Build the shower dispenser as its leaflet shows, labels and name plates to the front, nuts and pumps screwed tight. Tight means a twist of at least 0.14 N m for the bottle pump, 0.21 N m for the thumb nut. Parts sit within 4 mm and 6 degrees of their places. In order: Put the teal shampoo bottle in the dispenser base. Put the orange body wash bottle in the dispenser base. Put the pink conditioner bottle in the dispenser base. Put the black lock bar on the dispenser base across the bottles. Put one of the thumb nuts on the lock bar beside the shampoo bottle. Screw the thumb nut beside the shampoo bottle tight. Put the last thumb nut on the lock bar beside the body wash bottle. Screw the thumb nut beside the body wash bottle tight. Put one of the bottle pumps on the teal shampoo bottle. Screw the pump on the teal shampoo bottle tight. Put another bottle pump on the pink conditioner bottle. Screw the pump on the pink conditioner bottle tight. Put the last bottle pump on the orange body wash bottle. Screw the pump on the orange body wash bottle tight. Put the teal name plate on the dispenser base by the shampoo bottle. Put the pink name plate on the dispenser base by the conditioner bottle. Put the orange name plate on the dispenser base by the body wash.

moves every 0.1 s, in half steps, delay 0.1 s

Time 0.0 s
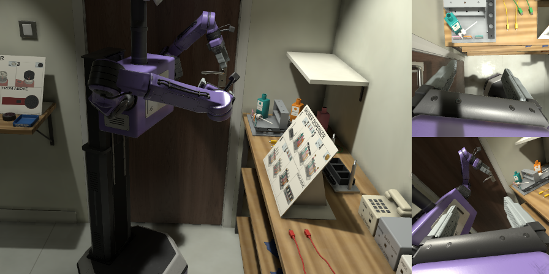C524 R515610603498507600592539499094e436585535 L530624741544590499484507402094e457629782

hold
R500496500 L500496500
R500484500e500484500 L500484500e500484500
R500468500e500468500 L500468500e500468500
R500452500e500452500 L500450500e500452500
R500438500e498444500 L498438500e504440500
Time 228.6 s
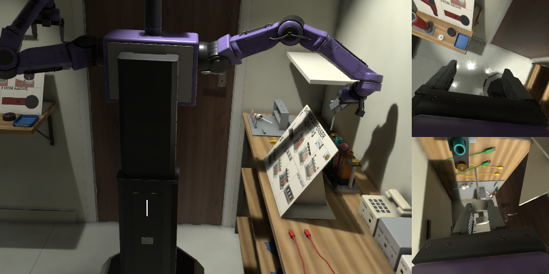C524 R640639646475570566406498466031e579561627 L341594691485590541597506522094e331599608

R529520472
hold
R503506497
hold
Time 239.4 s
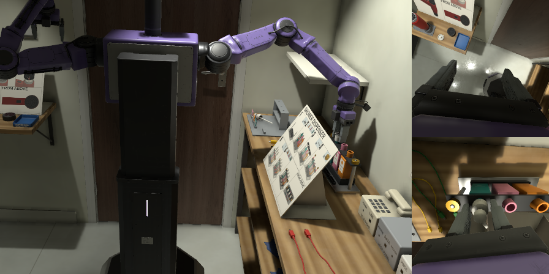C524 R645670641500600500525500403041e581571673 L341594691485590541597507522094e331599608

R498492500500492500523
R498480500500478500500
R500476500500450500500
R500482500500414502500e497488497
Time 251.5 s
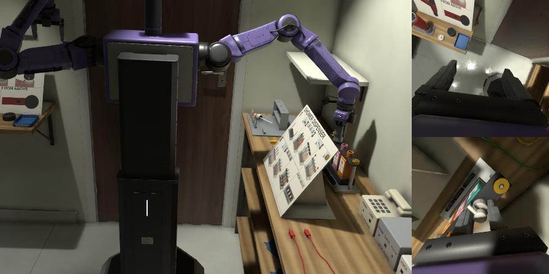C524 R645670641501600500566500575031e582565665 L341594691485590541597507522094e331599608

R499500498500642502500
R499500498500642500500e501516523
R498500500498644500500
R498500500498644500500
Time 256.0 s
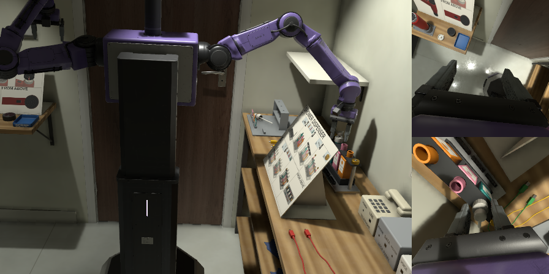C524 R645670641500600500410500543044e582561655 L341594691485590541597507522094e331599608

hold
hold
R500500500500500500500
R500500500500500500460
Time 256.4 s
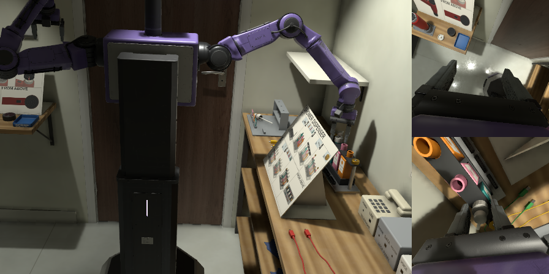C524 R645671641500600500407500538044e582562655 L341594691485590541597507522094e331599608

R500500500500500500460
R500500500500500500469
hold
R500500500500522500500
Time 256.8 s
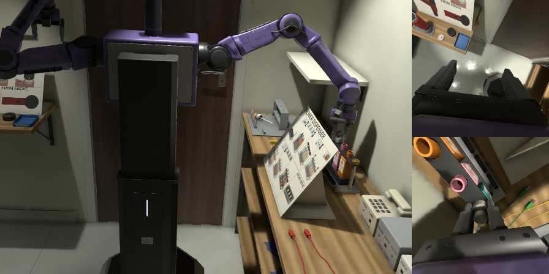C524 R645671641500600500407500538031e582562655 L341594691485590541597507522094e331599608

R500500500500564500500
R500500500500602500500e500508525
R500500500500624500500
R500500500498632500500
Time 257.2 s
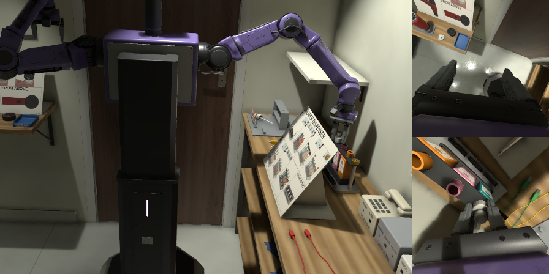C524 R645671641500600500421500562031e582562657 L341594691485590541597507522094e331599608

R500500500498636500500e500512533
R500500500498636500500
R500500498498636500500
R500500498498636500500e500512525
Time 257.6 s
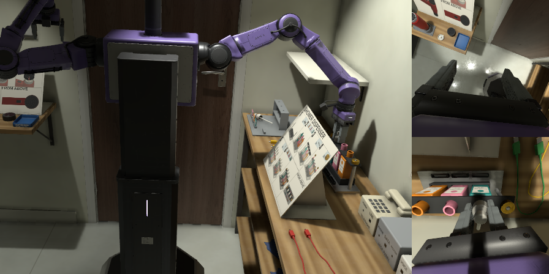C524 R645671641500600500485500599031e582564662 L341594691485590541597507522094e331599608

R500500498498636500500
R500500498498636500500e498512526
R500500498499636498500
R499500498498636500500e498512524
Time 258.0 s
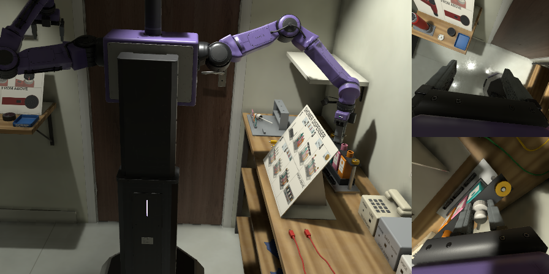C524 R645671641499600500558500581031e582566665 L341594691485590541597507522094e331599608

R499500498498636500500
R499500498498636500500e499514522
R499500498498636500500
R499500498498636500500e499514520
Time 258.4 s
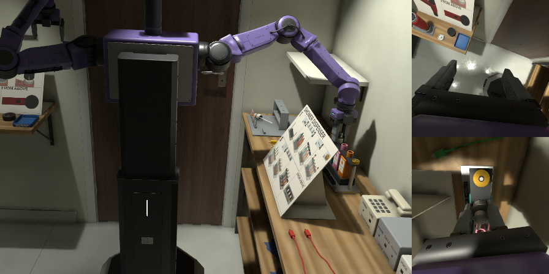C524 R645671641500600500598500517031e582568668 L341594691485590541597507522094e331599608

R499500498498638500500
R499500498500638500500e500514516
R499500498500636500500
R498500500500614500500
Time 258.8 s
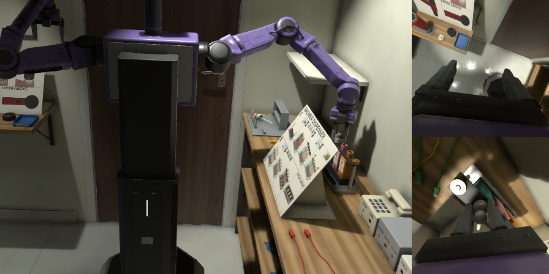C524 R645671641500600500582500443031e582569671 L341594691485590541597507522094e331599608

R498500500498572501500
hold
hold
R499500498500506500500
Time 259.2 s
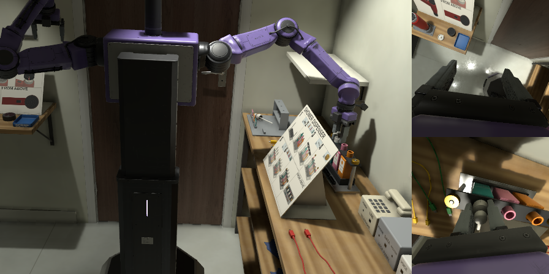C524 R645671641500600500546500411031e581570672 L342594691485590541597507522094e331599608

hold
hold
R499500498500508500500
R499500498500514500500
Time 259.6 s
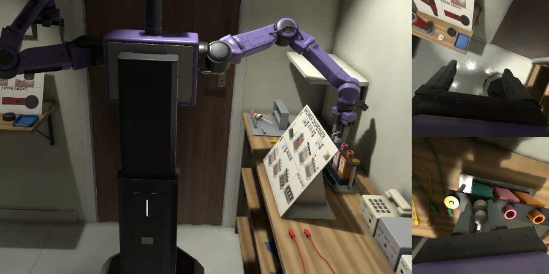C524 R645671641500600500544500410031e582570672 L341594691485590541597507522094e331599608

Re498506508
hold
R500500500
hold
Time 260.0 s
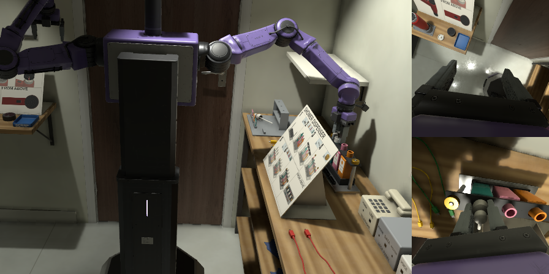C524 R645671641500600500540500408031e581571673 L341594691485590541597507522094e331599608

hold
R500500500500496500500
R500500500500492500500
R500500500500490500500
R500500500500492500514
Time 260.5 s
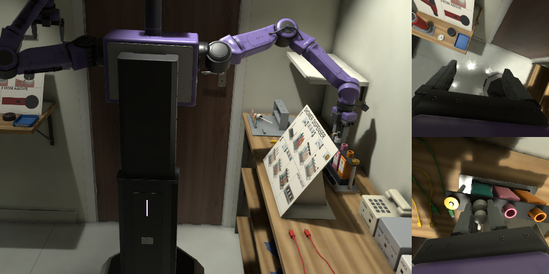C524 R645671641500600500541500409031e581571673 L341594691485590541597507522094e331599608

R500500498500496500510
R500498500
R500486500
R500468500
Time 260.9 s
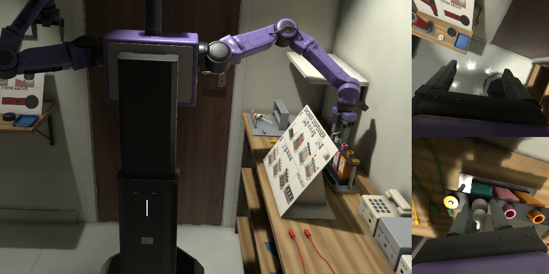C524 R645671641499600500544500410041e582571672 L341594691485590541597507522094e331599608

R496442499502498500500
R490420500505494503515e482460508
R471404499514478510500e478448497
R451396498525458514500e478438482
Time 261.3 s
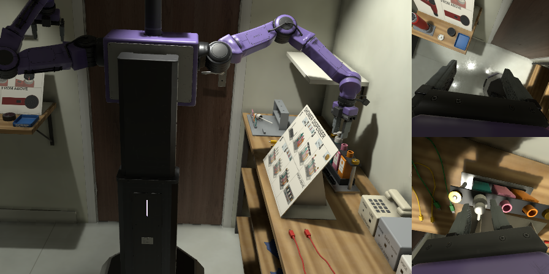C524 R645663641499600501545501411046e580567673 L341594691485590541597507522094e331599608

R433394496532434512500e470426472
R423396495535416507500e463420468
R417404496538400497500e456420471
R416412500537392491500e449422473
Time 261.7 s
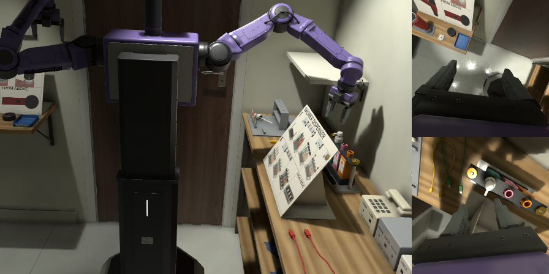C524 R636646641491599514570516430056e575555670 L341594691485590541597507522094e331599608

R415424504537388484500e447428473
R414438506538388480500e447434473
R411456509540388479500e452446476
R410472513541390477500e467470502
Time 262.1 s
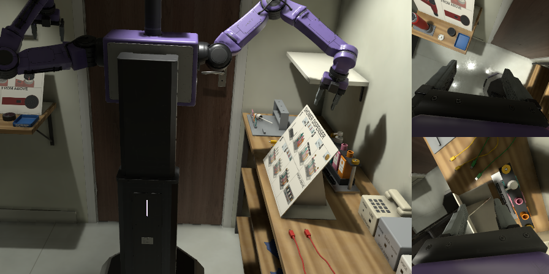C524 R622633641486595527597518487056e566543666 L341594691485590541597507522094e331599608

R409490519543392478500e482492522
R409506525544394480500e494506532
R408526531546396480500e501508521
R409542535546398478500e504506507
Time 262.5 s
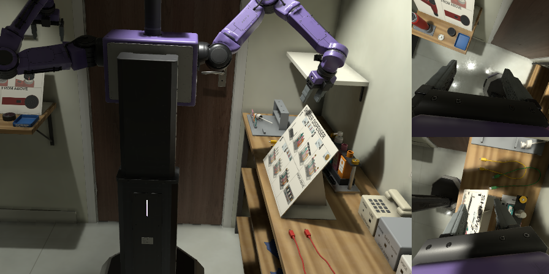C524 R607630643478590537588501548056e562540668 L341594691485590541597507522094e331599608

R408560539549400477500e509506498
R407572543549400477500e514510495
R411584550548398473500e519516498
R418592558547396468500e519520507
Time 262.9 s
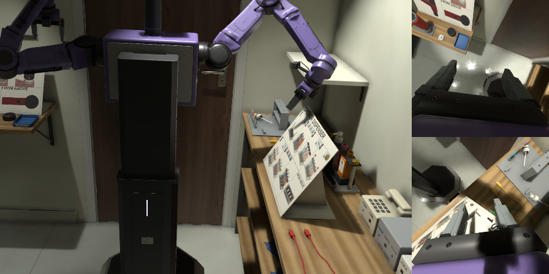C524 R592639649465583544547474585056e563541669 L341594691485590541597507522094e331599608

R431594563542396463500e515520516
R443590564535396459500e506518524
R460580562527400455500e494510533
R473570559520402453500e484506539
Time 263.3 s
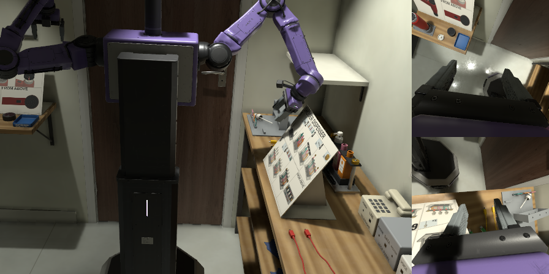C524 R580654659456580541487449585056e565544671 L341594691485590541597507522094e331599608

R487558554513408454500e477496535
R495550552509412457500e480482499
R505540548504416458500e487470462
R513532547502418457500e493468445
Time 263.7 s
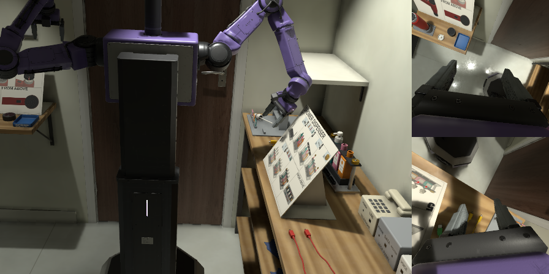C524 R577664668458587527440451563056e563544675 L341594691485590541597507522094e331599608

R520524544498420458500e495474452
R524518543495424460500e496482464
R526514544494426459500e496488474
R529508542491430461500e496492484
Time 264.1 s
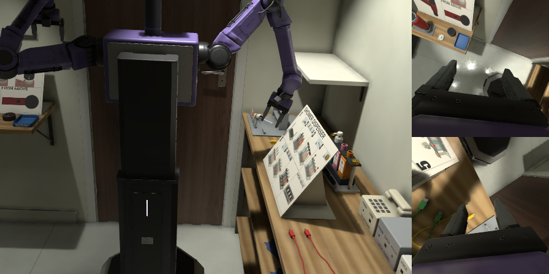C524 R579670676472596508407470521056e562540667 L341593691485590541597507522094e331599608

R534502539487432462500e496494493
R537498536485434461500e496496501
R541494535484434463500e496498507
R543494533484434463500e494502515
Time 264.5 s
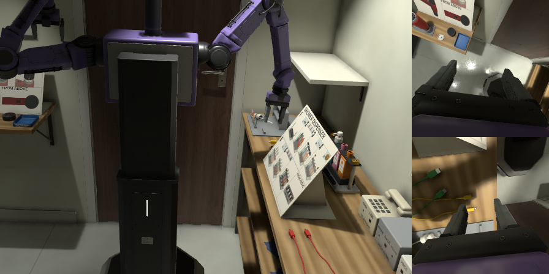C524 R584671682492600494402491484056e562539665 L341594691485590541597507522094e331599608

R550494533482434465500e494504525
R553496534480432464500e494508532
R559498535480430464500e502514533
R565504539481428467500e512522526
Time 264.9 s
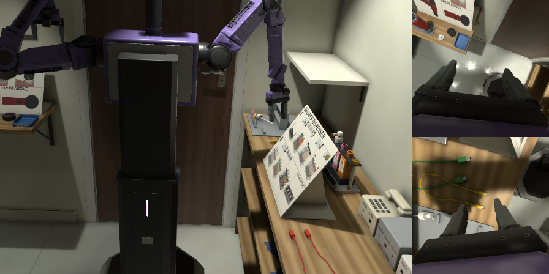C524 R591670687516598486414506449056e561539668 L341594691485590541597507522094e331599608

R572514542485426468500e533532510
R577522546489424470500e553546484
R578530550493422471500e574562459
R580536553495424470500e582576442
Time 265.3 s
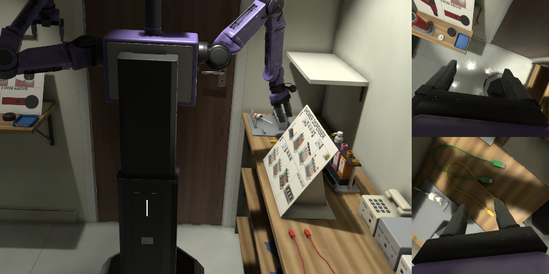C524 R600671693536592487439513422056e566544670 L341594691485590541597507522094e331599608

R579542556496426468500e576582453
R580548561496428466500e568592467
R580554567493430463500e566608465
R579558571491434461500e565628454
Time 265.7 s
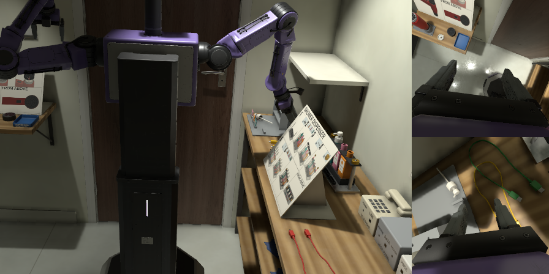C524 R613677702552585503479516404056e578557663 L341594691485590541597506522094e331599608

R578560575488440458500e558648448
R573558573486448457500e544654455
R558550564484460463500e528640472
R541540551486472472500e514610485
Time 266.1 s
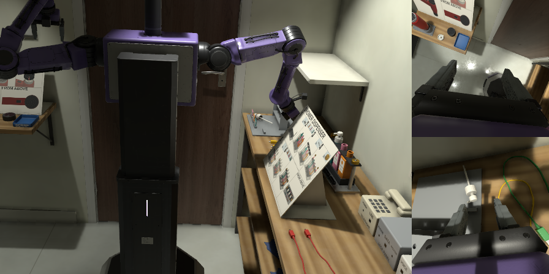C524 R628687715566572522522510403056e588579656 L341594691485590541597506522094e331599608

R523526532490482481500
hold
hold
hold
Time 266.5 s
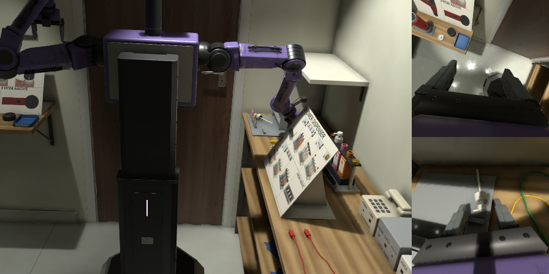C524 R633692722572564526534500406056e589592654 L341594691485590541597507522094e331599608

hold
hold
R514510503500502500496
R526518504500502498500
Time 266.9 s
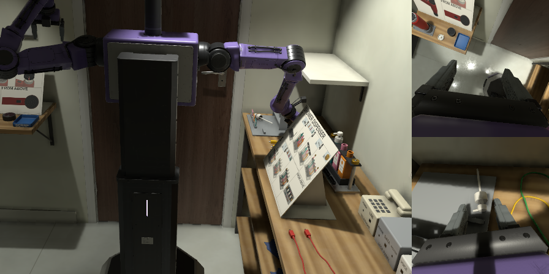C524 R633693722572564527535500406056e589593654 L341594691485590541597507522094e331599608

R533524506
R531526508
R525522508
R519516507
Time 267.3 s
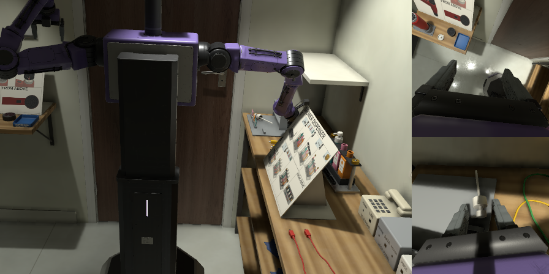C524 R638696723573563526534500406052e589598654 L341594691485590541597507522094e331599608

R513512505
R511510505
R510508502
hold
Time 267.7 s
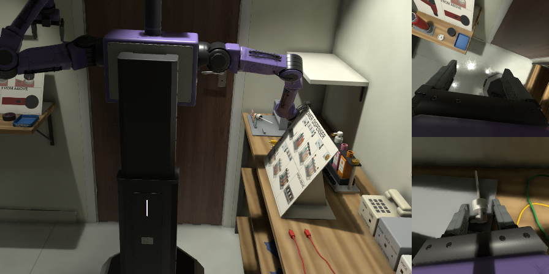C524 R641699724573563526534500406052e589601655 L341594691485590541597507522094e331599608

hold
R500500500
R498498500500500500460
R498498500500500500460
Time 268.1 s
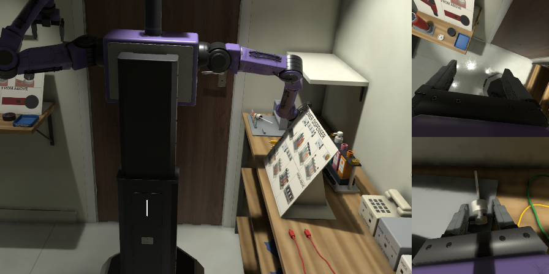C524 R641699724573563526534500406052e589602655 L341594691485590541597507522094e331599608

R500500500500500500460
R500500500500500500490
R500500500500500500490
R500494500500500500490
R500488500
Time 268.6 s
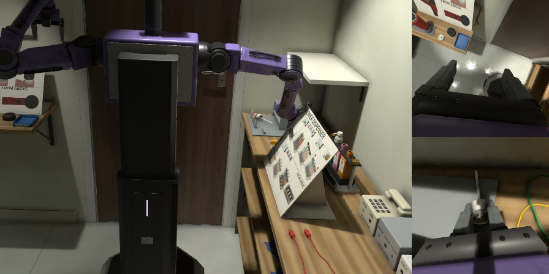C524 R641699724573563526534500406031e589602655 L341594691485590541597507522094e331599608

R500476500
R500468500
R500464500
R500466500
